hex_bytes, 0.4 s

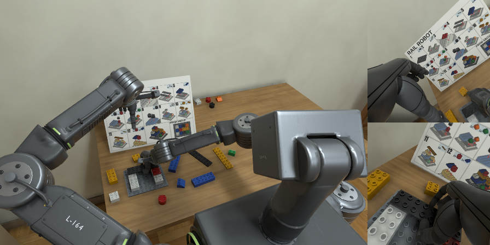R -137 760 598, -29 94 -16, -36 5 93, 16, tips 14 20 90, 14 59 91, 5 37 53, -8 36 47, -18 35 42. L -154 474 582, 0 100 0, 37 0 -93, 81, tips 13 10 103, 18 -89 104, 3 -90 105, -11 -90 102, -24 -88 86. Base. Camera 789, 3 64 76, 100 -4 0

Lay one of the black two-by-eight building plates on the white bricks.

7EE8137F8800800800FD68008008008008008008008008008008008008008008008008008008008008000008008008008008008008008008008008008008008008008007FE802
